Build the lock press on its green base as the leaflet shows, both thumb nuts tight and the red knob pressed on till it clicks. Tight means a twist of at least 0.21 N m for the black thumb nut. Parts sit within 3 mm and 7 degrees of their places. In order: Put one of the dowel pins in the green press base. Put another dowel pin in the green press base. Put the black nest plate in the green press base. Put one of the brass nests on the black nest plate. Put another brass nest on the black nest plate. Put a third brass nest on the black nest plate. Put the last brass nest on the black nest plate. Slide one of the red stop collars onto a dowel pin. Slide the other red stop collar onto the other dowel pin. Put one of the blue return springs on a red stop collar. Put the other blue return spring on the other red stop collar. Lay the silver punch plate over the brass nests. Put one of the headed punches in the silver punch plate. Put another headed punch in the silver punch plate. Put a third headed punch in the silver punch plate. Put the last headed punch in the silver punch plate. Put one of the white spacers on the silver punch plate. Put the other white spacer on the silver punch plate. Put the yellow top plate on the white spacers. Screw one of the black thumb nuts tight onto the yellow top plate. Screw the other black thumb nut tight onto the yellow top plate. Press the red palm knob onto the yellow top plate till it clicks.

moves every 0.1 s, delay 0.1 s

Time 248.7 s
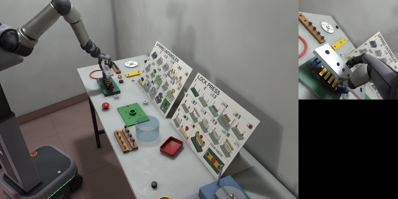C535 R431688608501600499592500540034t513513605i520561605m506561605r492536547e398582560

R499507500
R499506500
R498506500
R498506500
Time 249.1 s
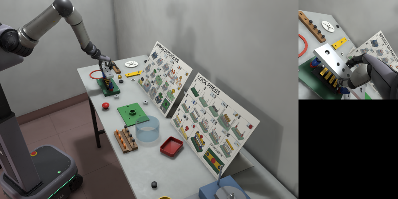C535 R431691608501600499592500540034t513513605i520561605m506561605r492536547e399584560

R499506500t503522495m499490496
R499505500
R499503500
hold
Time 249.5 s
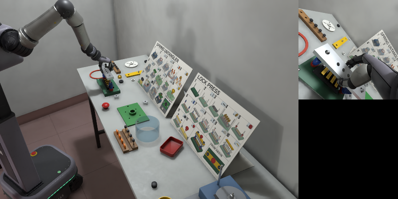C535 R431693608501600499592500540034t513513605i520560605m506561605r492536547e400586560

hold
hold
R499507500
R499515500
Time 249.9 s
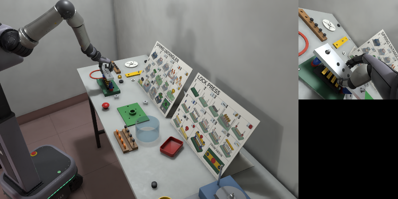C535 R431695608501600499592499540034t513513605i520560605m506561605r492536547e400586560

R499519500
R499517500
R499510500
hold
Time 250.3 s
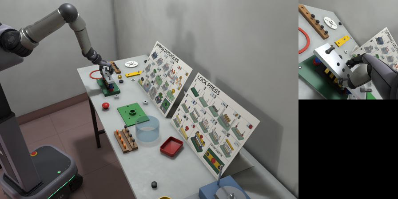C535 R431700608501600499592500540034t513513605i520560605m506561605r492536547e403591561

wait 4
R499499500
hold
hold
R499500500t501511499i499495499m499495499
Rt500501500i500500501m500499500
Rt500498500i500502500m500502500
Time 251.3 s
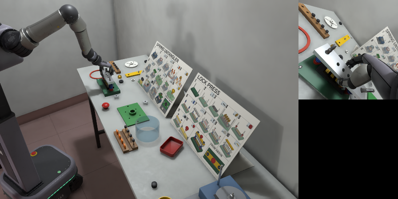C535 R431700608501600499592499540037t513511605i520562606m506562605r492536547e403592561

Rt500498500i500503500m500503500
Rt500497500i500504500m500504500
Rt500494500i500507500m500507500r500499502
R499499500t500496500r500499504
Rt500499500r500499505
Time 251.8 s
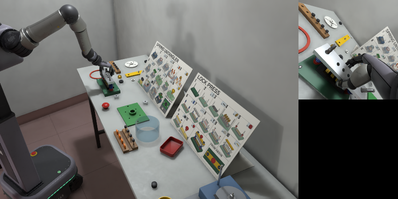C535 R431701608501600499592499540048t513507605i520568606m506568605r492535548e403592561

Ri500502500r500499505
Rr500499504
Rr500499504
Rt500501500
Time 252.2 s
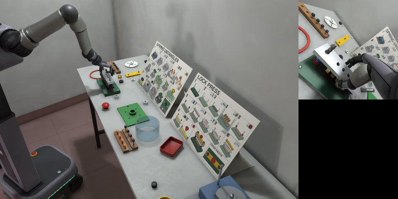C535 R431701608501600499592500540049t513508605i520570606m506570605r492534554e403592561

R499490501
R499475502e490480496
R501460510500501500500e480468503
R504450523500503500500e470462518
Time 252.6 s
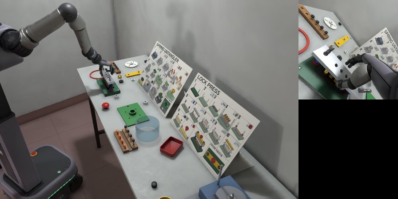C535 R432695608501600499592500540049t513508605i520570606m506570605r492534556e401587561

R508455539499506500500e464469539
R512467556500509500500e465486555
R513482568500510500500e473506559
R514492574501511500500e486523552
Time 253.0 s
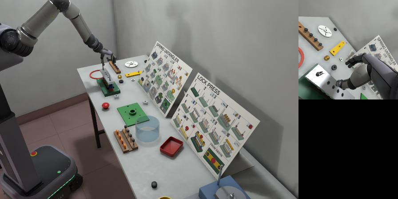C535 R435683623501600498595500533049t513508605i520570606m506570605r492534556e390580575

R514500575501511500500e497536544
R513508573501512500500
R511522565501511501500
R508539553501508501500
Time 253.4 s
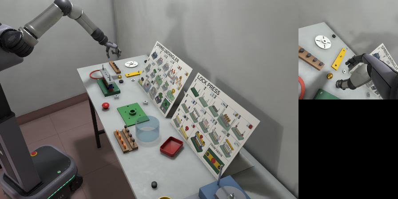C535 R440685646501600499598500521048t513508605i520570606m506570605r492534556e390594589

R506551537501505500500
R503555521
R501546509
R499529502
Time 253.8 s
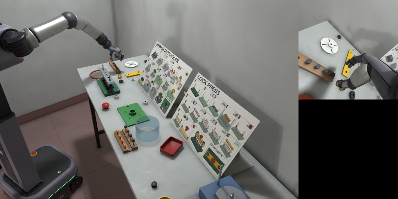C535 R441701656500600499599500517048t513508605i520570606m506570605r492534556e390613597

hold
hold
R499500499500500500500
hold
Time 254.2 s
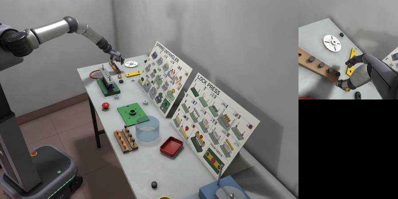C535 R441705656500600500599500516048t513508605i520570606m506570605r492534556e390616597

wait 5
R500498499
hold
hold
hold
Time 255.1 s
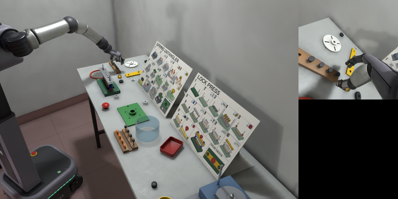C535 R442704656500600499599500516048t513508605i520570606m506570605r492534556e390616597

hold
Rt500498500i499503500m499496499
Rt500492500i497510500m498485491
Rt500486500i495515500m499470474
Rt500484499i495514499m500472466
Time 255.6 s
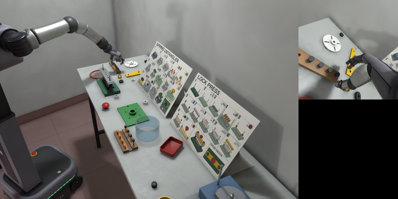C535 R442704656500600499599500516053t513498605i516582606m504547589r492534556e390616597

Rt500488498i495510498m501483467
hold
Ri499502499m500499492
Rm500500497
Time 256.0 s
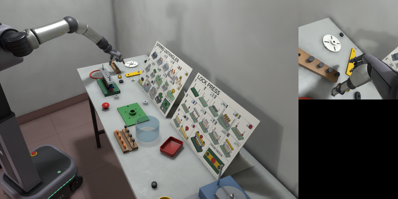C535 R442704656500600499599500516059t513490603i513587604m505537564r492534556e390616597

hold
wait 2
R499507500t500505501i500497500
R499514500t500515501i500489500
R499520499t500516501i500489500
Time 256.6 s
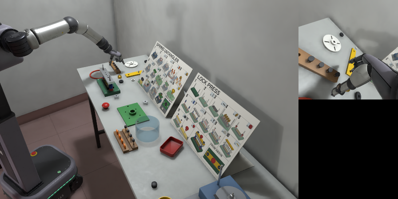C535 R442706656500600499599500516052t513495604i513581606m505537562r492534556e390618597

R499519499t500513500
R499516499t500511500i500492499
R498513500t500513500i500488500
Rt500513500i500488500
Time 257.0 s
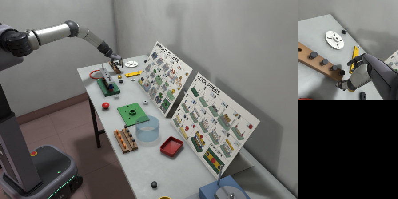C535 R442713656500600499599500516026t513513605i513566605m505537562r492534556e389623598

Rt500502500i500497500
R499500500t501513497i501487497m500500498r500500498
Rt500502500i500496500m500499500r500501500
Rt500503500r500500501
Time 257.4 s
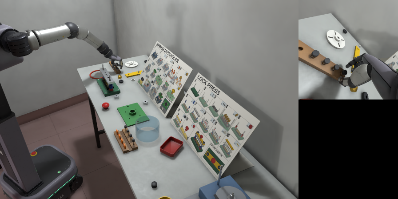C535 R442713656500600499599500516012t513522603i514557604m505537561r492534554e389624598

Rt500507499i500493499m501500500r500501500
Rt499502500i499497500m500500501r500500501
Rt499503500i499497500
Rt500501501i500499501m500500501r500499500
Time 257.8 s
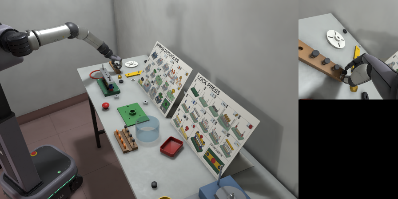C535 R442713656500600499599500516008t512524604i513555605m505536563r492534556e389624598

Ri500497501
Rt500503500i500496500
Rt500504500i500495500
Rt500504500i501494500
Rt500499500i500499500
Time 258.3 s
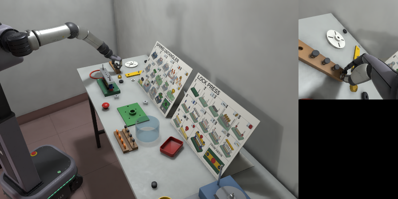C535 R442713656500600499599500516004t513527604i513551606m505536563r492533555e389624598

Rt501504499i501495498m500500499r500500499
Rt501505498m500500497r500500498
Rt501508498i501494498r500500497
Rm500500497
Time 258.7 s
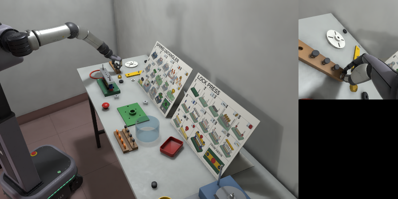C535 R442713656500600499599500516003t513527604i513550605m505536561r492534554e389624598

Rm500500497r500500498
Rt500506499r500500498
Rm500500497r500501498
hold
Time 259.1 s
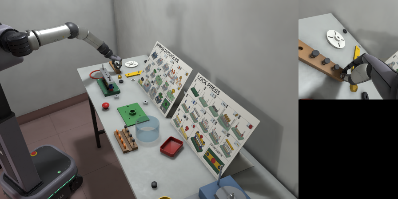C535 R442713656500600499599500516003t513528605i513550605m506537558r492534551e389624598

R499498500
R499496500
R499491500
R499483499
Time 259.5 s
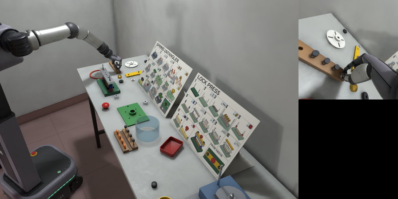C535 R442713656500600499599500516003t513528605i513550605m506537556r492534550e389624598

R499475499
R499470499e500473498
R499473500
R499481500
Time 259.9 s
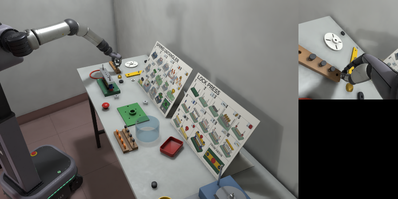C535 R442706656500600500599500516003t513528605i513550605m506537556r492534550e390617597

hold
hold
hold
hold
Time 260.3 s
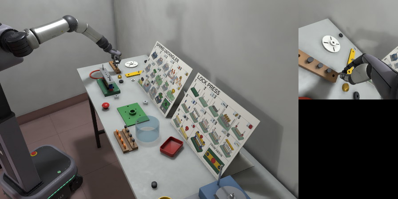C535 R442703656500600499599500516003t513528605i513550605m506537556r492534550e390615597

R498483499
R498467497
R495451489501499500500
R490446477501497500500
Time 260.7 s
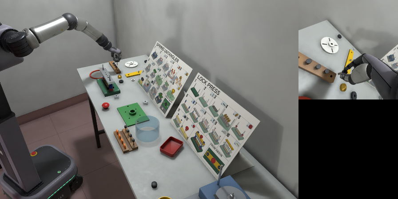C535 R441693654500600500599500517003t513528605i513550605m506537556r492534550e390608595

R485454460500494501500
R480467447500490501500e495437466
R477483437499488502500
R475493432500487502500
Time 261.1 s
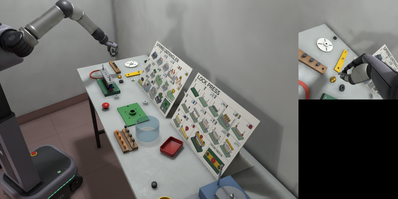C535 R436683638500600500596500527003t513528605i513550605m506537556r492534550e389588585

R474498429499487502500
R474502431499488503500
R478511445499490503500
R483520461500493502500
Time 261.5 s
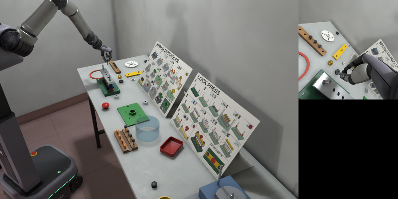C535 R430683620498600500593502538003t513528605i513550605m506537556r492534550e390578572

R490519480
hold
hold
R498500500
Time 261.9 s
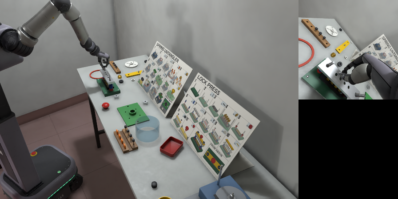C535 R428688615497600500591503541003t513528605i513550605m506537556r492534550e395580567

hold
hold
hold
hold
hold
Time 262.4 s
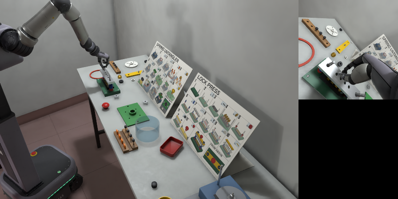C535 R427688615497600500591503541003t513528605i513550605m506537556r492534550e395581567

R499500500
R499503500
R499505501t502506498r500501499
R499507501
R500507501
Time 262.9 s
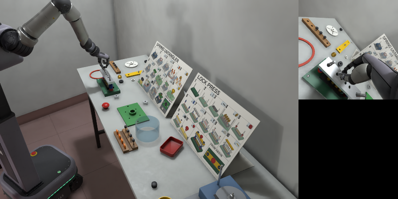C535 R427690615497600500591503541003t514528604i513550605m506537556r492535550e395582567

R500507500
R500507500
R499507500
R498507500
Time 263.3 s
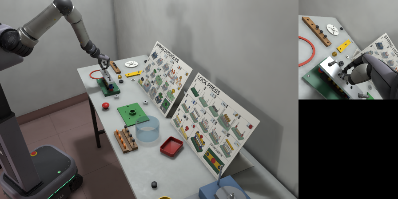C535 R428692615497600500591503541003t514528604i513550605m506537556r492535549e397584567

R498507500t499506498
R499507500
R499507500
R499507500
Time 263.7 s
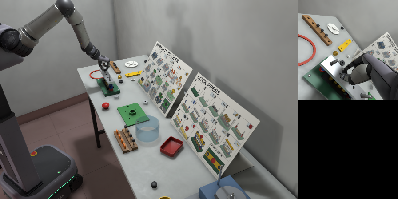C535 R428695615497600500591503541003t513528604i513550605m506537556r492535549e398586568

R499507500
R499507500
hold
hold
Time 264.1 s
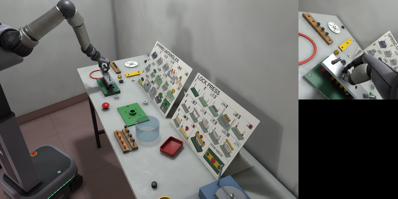C535 R428697615497600500591502541003t513528604i513550605m506537556r492535549e399588568

R499499500
hold
hold
hold
hold
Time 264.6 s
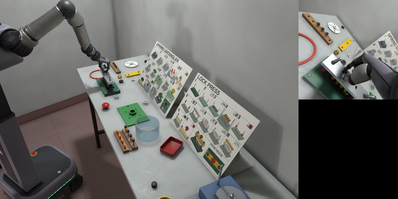C535 R428697615497600500591503541003t513528604i513550605m506537556r492535549e399588568

hold
Rt500504499i500497499
Rt500501500i500499500
Rt500499500i500501500
Rt500497500i500503500
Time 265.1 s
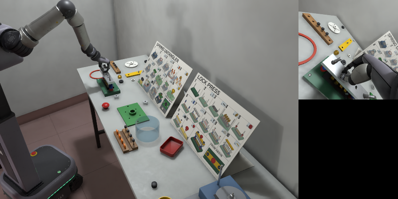C535 R428697615497600500591503541004t513527604i513550605m506537556r492535549e399588568

Rt500496500i500504500
Rt500494500i499508500m500500501r500500501
Ri499508500m500499503r500499503
Rt500497500i499508500r500499504
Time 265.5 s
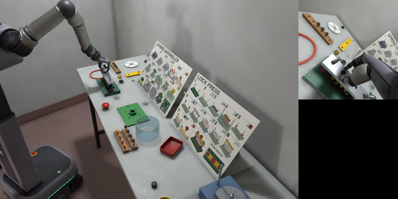C535 R428697615497600500591503541012t513521604i513557605m506536557r492535550e399588568

Rm500499503r500499504
Ri500501500m500500502r500499503
Ri500498500m500501503
R498499500
R498492500r500500501
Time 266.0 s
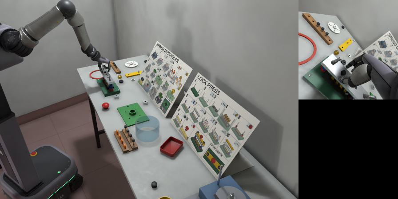C535 R428697615497600500591503541015t512520604i512560605m506536561r492534555e399588568

R499479501
R500464506
R502453515
R506457529
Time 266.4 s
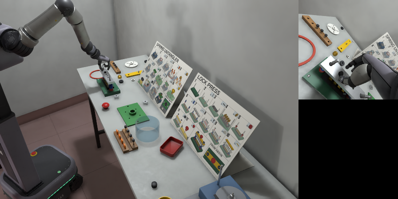C535 R428688616497600500591503541015t512520604i512559605m506536562r492534555e394581569

R510475545500500499500e465491546
R513497557e475514555
R513516563500500498500e488533553
R513525564
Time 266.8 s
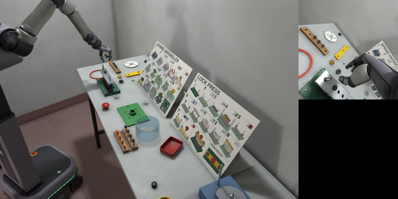C535 R432684631498600499591502541015t512520604i512559605m506536562r492534555e384581584

R512529564
R513529563501499499500
R513530562
R512532554500500499500
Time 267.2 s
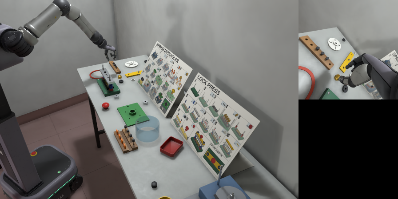C535 R435692650499600500591501542015t512520604i512559605m506536562r492534555e388598593

R509535539
R506533523500501499500
R503522510
hold
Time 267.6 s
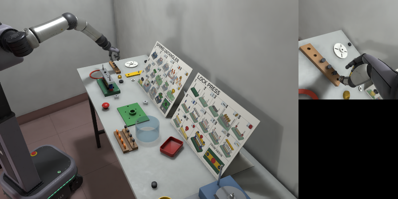C535 R438704663499600499591501542015t512520604i512559605m506536562r492534555e389616598

hold
hold
hold
hold
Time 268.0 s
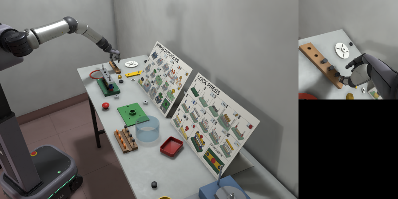C535 R439705663500600500591500541015t512520604i512559605m506536562r492534555e389617598

hold
R499507499
R500514499501500499500
R499520499
R499519499
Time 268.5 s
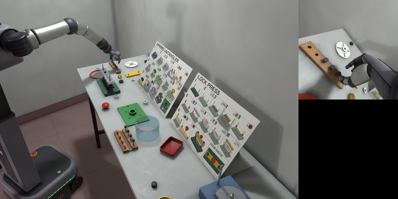C535 R439708663500600500591500541015t512520604i512559605m506536562r492534555e389620598

R499516500
R499512500
R499508500
hold
